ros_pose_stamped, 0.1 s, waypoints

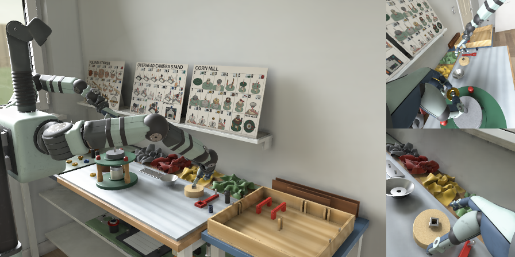R 605 -318 78, -13 43 -89, 96 28 0, 81, tips 13 -10 103, 20 90 104, 6 90 105, -8 34 55. L 448 73 268, -28 -31 -91, -75 67 0, 11, tips 15 -22 91, 15 -54 92, 5 -37 57, -8 -35 51. Base. Camera -375 -1211 657, 70 66 -25, 68 -73 -1
right_pose: {position: {x: 0.6046, y: -0.3183, z: 0.0781}, orientation: {x: -0.582, y: -0.779, z: -0.138, w: 0.186}}
right_gripper: {position: 0.0806}
right_thumb: {thumb_x: 0.0130, thumb_y: -0.0099, thumb_z: 0.1035}
right_index: {index_x: 0.0203, index_y: 0.0897, index_z: 0.1041}
right_middle: {middle_x: 0.0056, middle_y: 0.0899, middle_z: 0.1054}
right_ring: {ring_x: -0.0083, ring_y: 0.0338, ring_z: 0.0551}
left_pose: {position: {x: 0.4481, y: 0.0733, z: 0.2685}, orientation: {x: 0.399, y: -0.891, z: 0.087, w: 0.199}}
left_gripper: {position: 0.0108}
left_thumb: {thumb_x: 0.0145, thumb_y: -0.0219, thumb_z: 0.0910}
left_index: {index_x: 0.0145, index_y: -0.0541, index_z: 0.0918}
left_middle: {middle_x: 0.0050, middle_y: -0.0367, middle_z: 0.0570}
left_ring: {ring_x: -0.0084, ring_y: -0.0348, ring_z: 0.0507}
base: {forward: 0.0000, left: 0.0000, turn_left: 0.000}

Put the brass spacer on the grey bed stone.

right_pose: {position: {x: 0.6044, y: -0.3176, z: 0.0784}, orientation: {x: -0.582, y: -0.780, z: -0.138, w: 0.186}}
right_gripper: {position: 0.0800}
right_thumb: {thumb_x: 0.0131, thumb_y: -0.0102, thumb_z: 0.1034}
right_index: {index_x: 0.0202, index_y: 0.0897, index_z: 0.1043}
right_middle: {middle_x: 0.0056, middle_y: 0.0895, middle_z: 0.1053}
right_ring: {ring_x: -0.0083, ring_y: 0.0339, ring_z: 0.0553}
left_pose: {position: {x: 0.4481, y: 0.0728, z: 0.2643}, orientation: {x: 0.399, y: -0.891, z: 0.087, w: 0.199}}
left_gripper: {position: 0.0083}
left_thumb: {thumb_x: 0.0143, thumb_y: -0.0229, thumb_z: 0.0905}
left_index: {index_x: 0.0148, index_y: -0.0509, index_z: 0.0905}
left_middle: {middle_x: 0.0050, middle_y: -0.0367, middle_z: 0.0564}
left_ring: {ring_x: -0.0083, ring_y: -0.0348, ring_z: 0.0508}
base: {forward: 0.0001, left: 0.0000, turn_left: 0.000}
